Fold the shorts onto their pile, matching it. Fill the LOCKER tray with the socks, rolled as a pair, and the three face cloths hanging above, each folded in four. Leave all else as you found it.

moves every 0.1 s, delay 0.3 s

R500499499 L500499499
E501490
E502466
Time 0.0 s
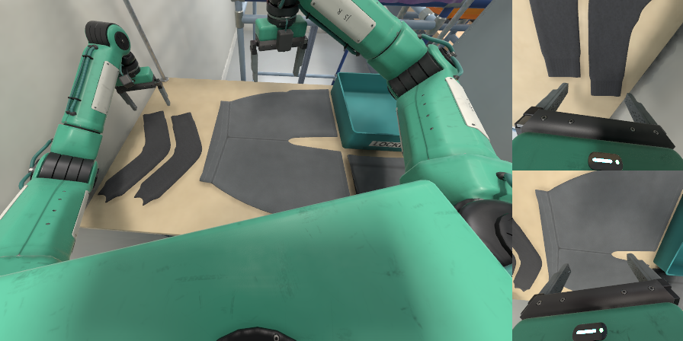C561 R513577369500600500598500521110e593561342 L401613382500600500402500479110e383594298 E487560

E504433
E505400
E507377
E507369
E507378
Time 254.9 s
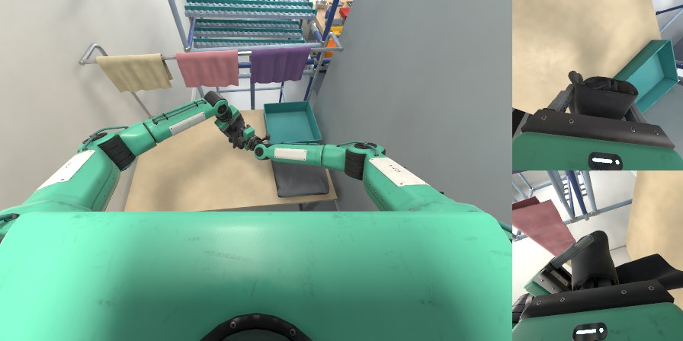C563 R471661394433507574497599488004e580614313 L475667392525594523570466563086e395602314 E500562

L500499499500500500497
hold
L500499499500500500497
hold
L500499498500500500497
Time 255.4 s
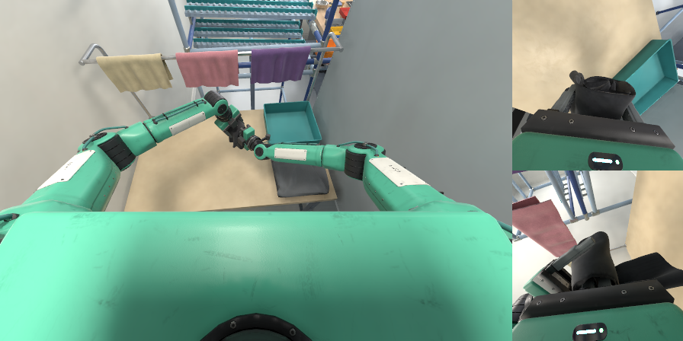C563 R471661394433507574497599488004e580614313 L475667392525594523570466563077e395602314 E500562

hold
L501499499501500500497
hold
L500499498500500500497
hold
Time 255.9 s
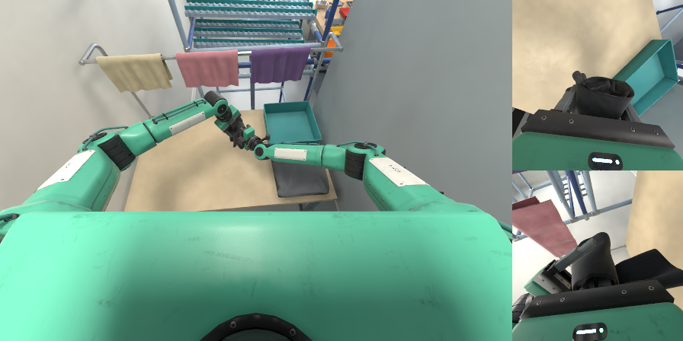C563 R471661394433507574497599488004e580614313 L475667392525594522569466563071e395602314 E500562

L501499499500500500497
L501499499
L500499499500500500497
hold
L500499498500500501497
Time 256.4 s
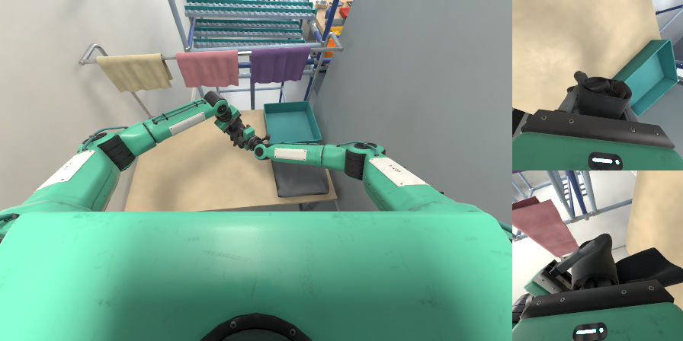C563 R471661394433507574497599488004e580614313 L475667392526594523569466563063e395602314 E500562

hold
L501498498500500500497
hold
L500499499
hold
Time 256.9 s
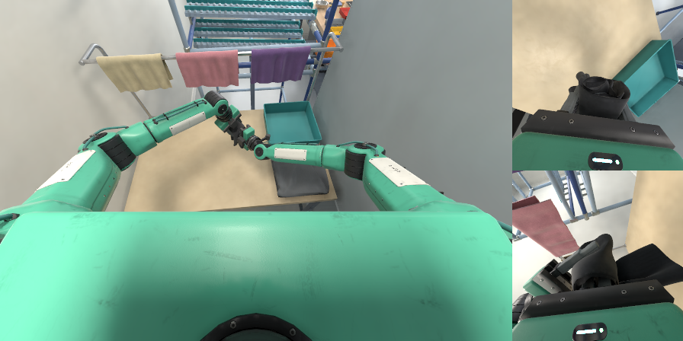C563 R471661393433507574497599488004e580614313 L475667392525594523570466563058e395602314 E500562

hold
hold
L500499498500500500503
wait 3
L500499499500500500503
R501498498500500500515 L500499499500500500497
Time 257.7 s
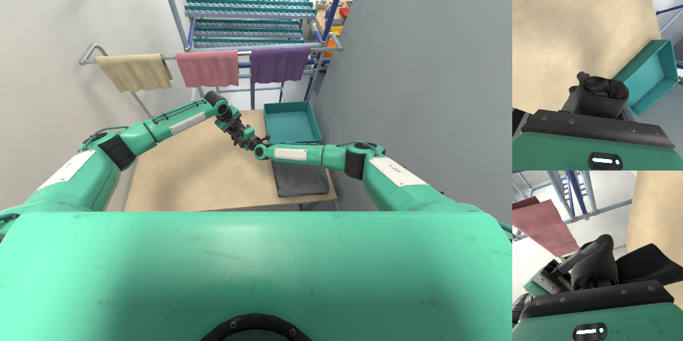C563 R471661394433507574497599488004e580614313 L475667392525594523570466563055e395602314 E500562

R501498498500500500507
L501499498501500500497
R500498499500500500493
R501499499500500500494 L500499498500500500497
hold
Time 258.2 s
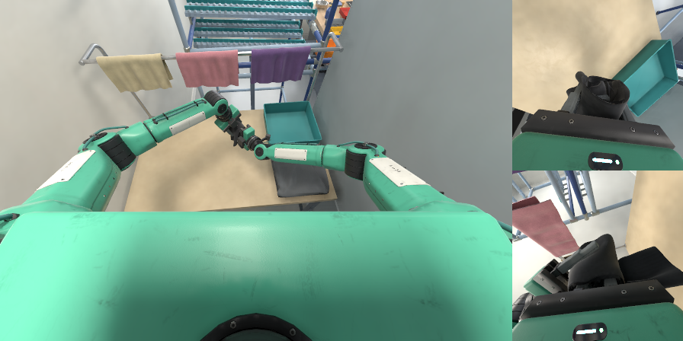C563 R471661393433507574497599487016e581614313 L475667392525594522569466563057e395602314 E500562

R501499499500500500506 L501498499500500500497
hold
hold
L500499498
hold
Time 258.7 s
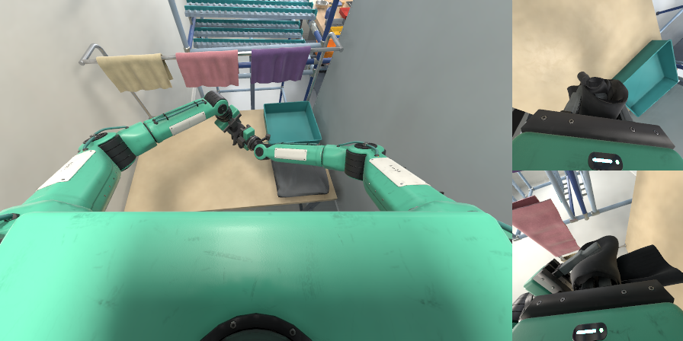C563 R471661393433507574497599488007e581614313 L475667392525594523569466564051e395602314 E500562

hold
hold
hold
hold
R502498497
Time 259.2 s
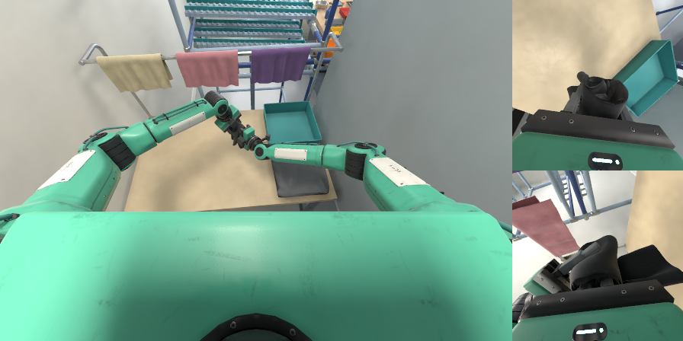C563 R471661393433507574497599487010e581614313 L475667392525594523569466564051e395602314 E500562

R504498495
R506498494
R507498493
R507498492
R508498491
R508499491 L499499499500500500497
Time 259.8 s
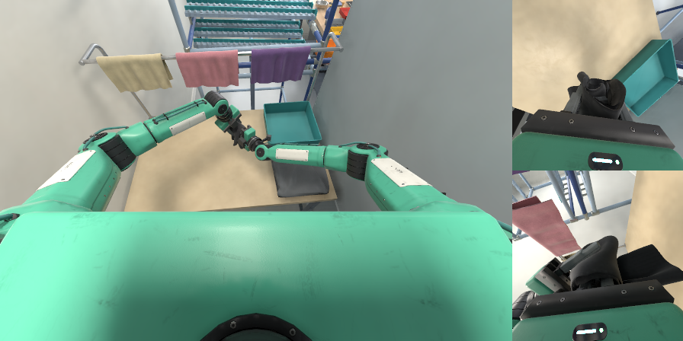C563 R472661392433507574497599488010e582614313 L475667392525594523569466564051e395602314 E500562

R507499492 L499499499500500500496
R504499494 L500499499501500500509
R502499497
L500499499500500500500
hold
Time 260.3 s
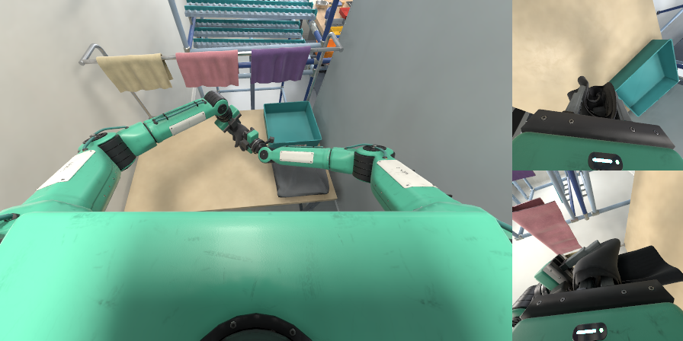C563 R475661389433507574497599487011e587614311 L475667392525594522569466564047e395602314 E500562

hold
hold
hold
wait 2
L500499499500500500495
hold
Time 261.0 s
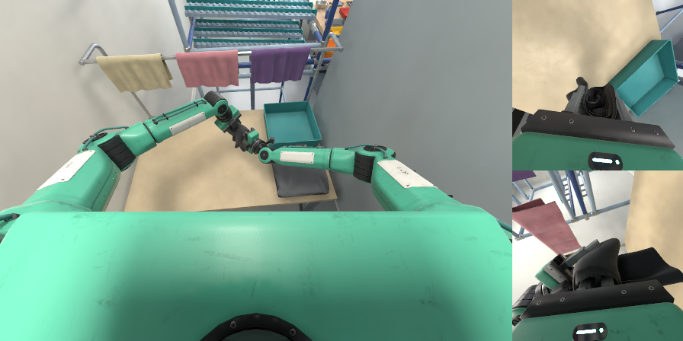C563 R475661388433507574497599487011e587614311 L475667392525594523569466563049e395602314 E500562

L500498499500500500495
hold
L501499499500500500495
hold
hold
R500498498500500501500
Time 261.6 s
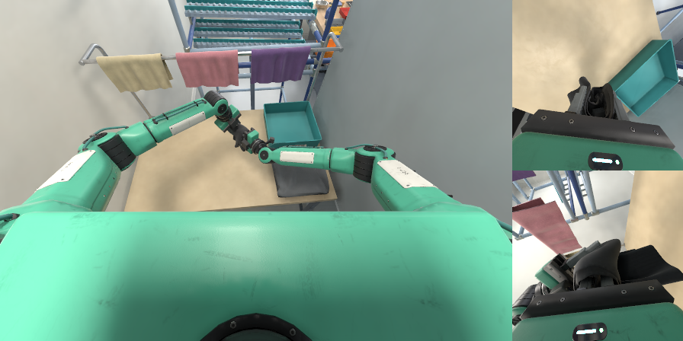C563 R475661388433507574497599487010e587614311 L475667392525594522570466563042e395602314 E500562

L500498498501500500495
hold
L500499499501500499504
R501499499 L501499499
hold
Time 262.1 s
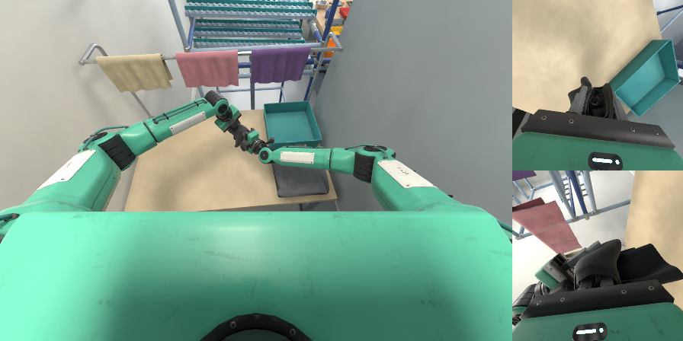C563 R475661388433507574497599488010e587614311 L475667392524594523570467563040e395602315 E500562

L501499498500499499504
hold
L501499498500500500504
hold
L502499497500500500504
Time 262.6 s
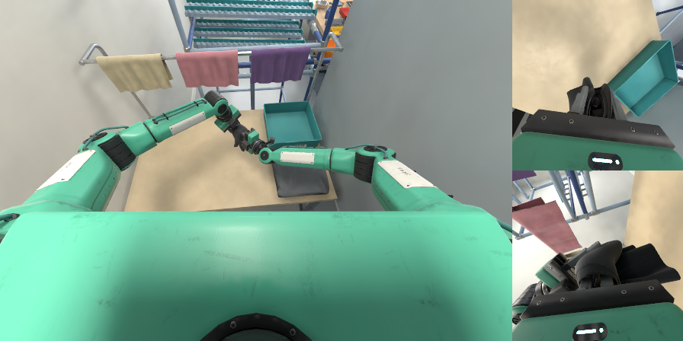C563 R476661388433507574497599488010e587614311 L475667392525594523569466564036e395602314 E500562

hold
L502499497500501499504
hold
L502499496500500500504
L502499496500500500500
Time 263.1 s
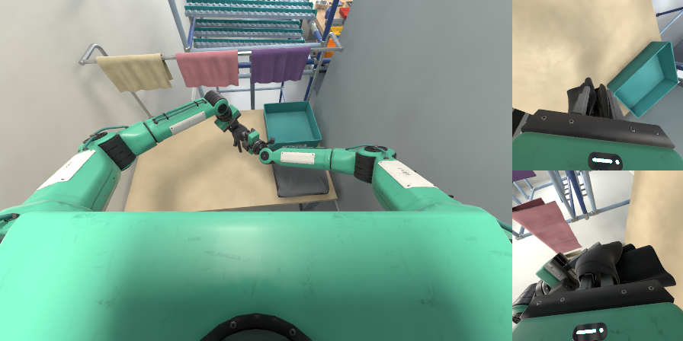C563 R476661388433507574497599487010e588614311 L474667393524594523569467564027e395602315 E500562

L503499496500500500504
hold
L503500496500501499504
hold
L502500495499500500504
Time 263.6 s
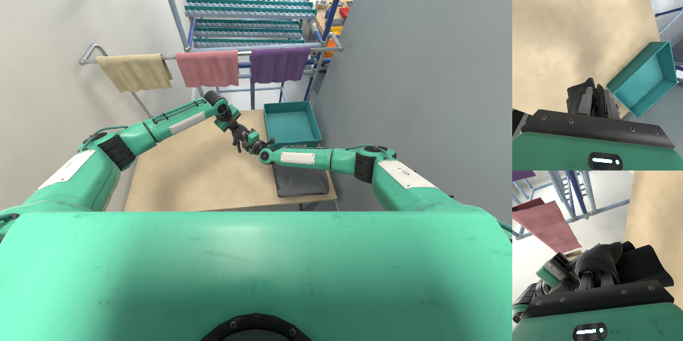C563 R476661387433507574497599487011e588614310 L474666393524594524569466564020e395602314 E500562

hold
L503500496500501500504
L503500496500501500500
L502500495499500500504
hold
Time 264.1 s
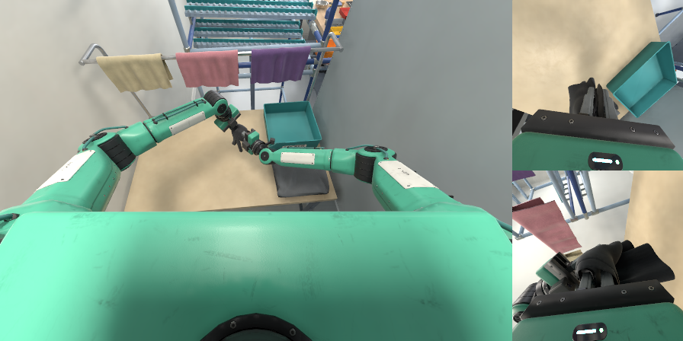C563 R476661387433507573497599487011e588614310 L474666393525594523569466564012e395602314 E500562

L502500495500501500504
hold
hold
hold
hold
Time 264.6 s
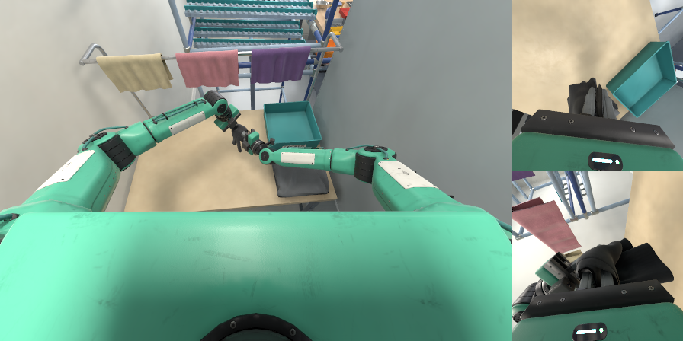C563 R476661387432507573497599487011e588614310 L474666393525594524569466563010e395602314 E500562

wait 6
R500497503501501500497
hold
hold
hold
hold
hold
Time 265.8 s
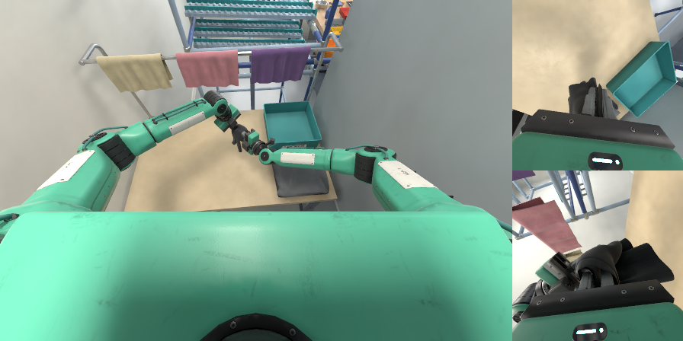C563 R476661387433507573497599487011e588615310 L474666393525594524569465563010e395602314 E500562

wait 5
R501497502
R502497501
R503496500
R503496499500500500504 L502500496499500500504
R504497499
R504497498501501500497e501497502
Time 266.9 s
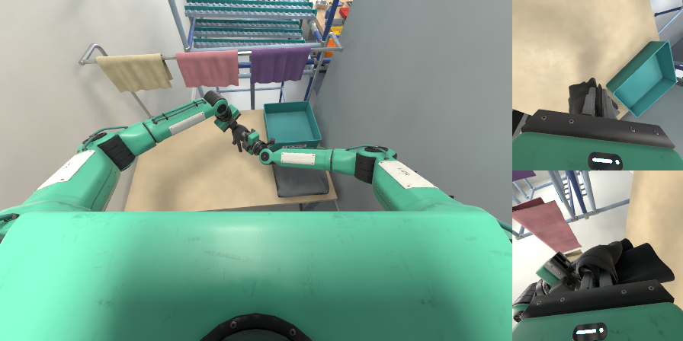C563 R476661387433507573497599487007e588615310 L474666393525594524569465563009e395602314 E500562

R503497498
hold
R501498500500500500500
hold
hold
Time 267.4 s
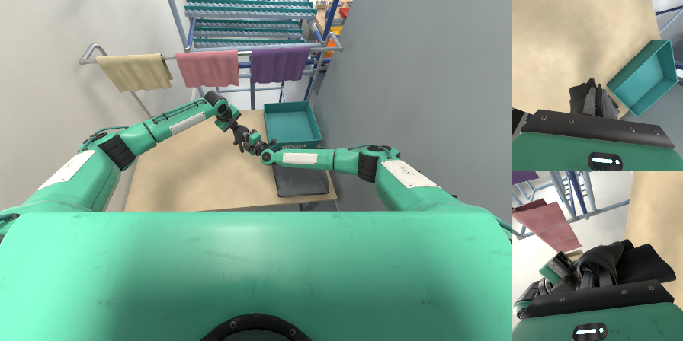C563 R477660386433507574497599487007e590614310 L475666392525594523569466564008e395602314 E500562

R500498499
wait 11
R501498499500500500510
hold
hold
L500499498500500500504
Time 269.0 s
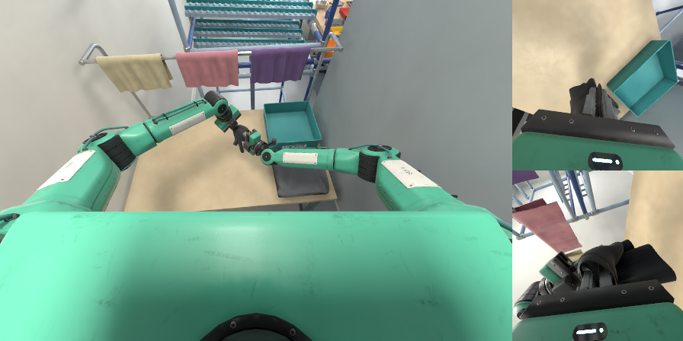C563 R477660386433508574497599487007e590613310 L475666392525594523569466564008e395602314 E500562

hold
L500499499
hold
hold
hold
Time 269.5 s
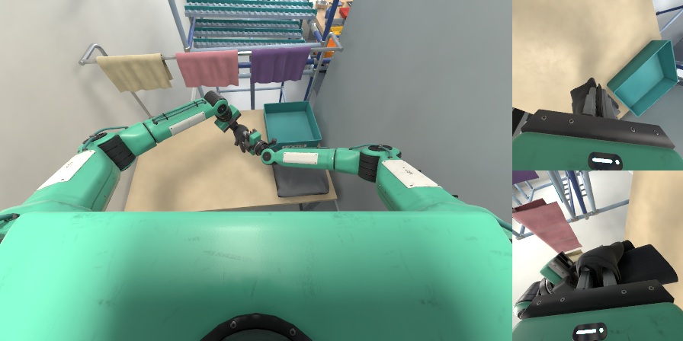C563 R478660386432508573497599487017e590613310 L475666392525594523569466564008e395602314 E500562

hold
hold
hold
hold
hold
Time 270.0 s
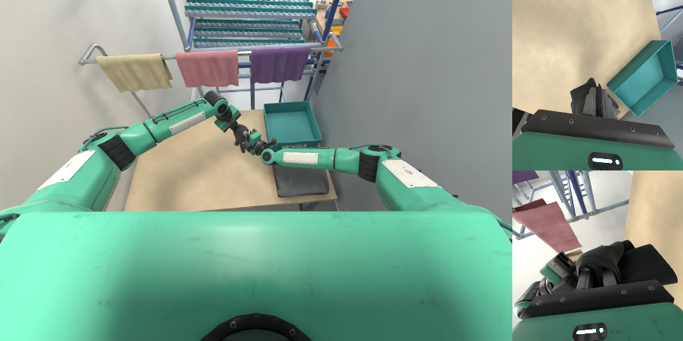C563 R478660386433508573497599487017e590613310 L475666392525594523569466564008e395602314 E500562

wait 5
R500499499501500501492
hold
R500499499500501500500
hold
R500498499 L501499498
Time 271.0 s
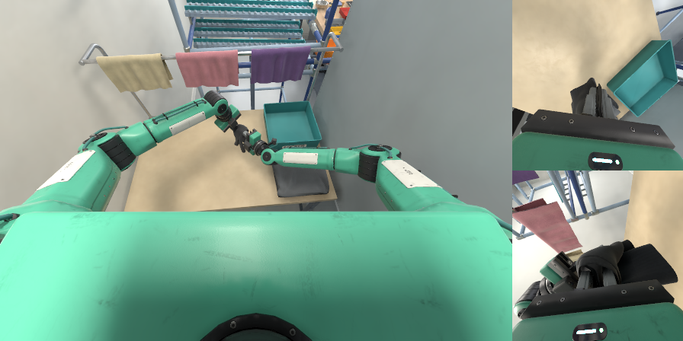C563 R478660386432507573497599487015e590613310 L475666392525594523569466564008e395602314 E500562

hold
hold
L499499500
L498500502
L496500503
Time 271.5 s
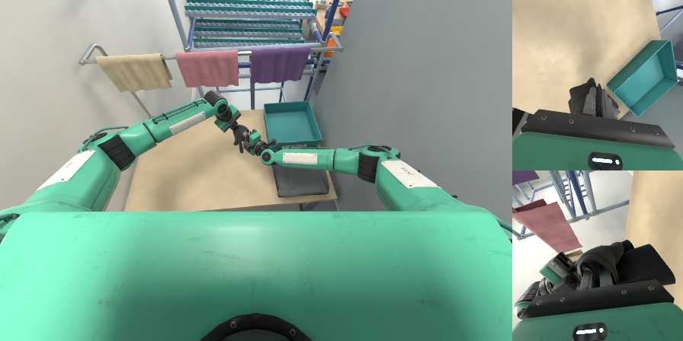C563 R478660386433507574497599487009e590614310 L475666392525594523569466564008e395602314 E500562

L495500504
L494500505
L495499504
hold
L499499500
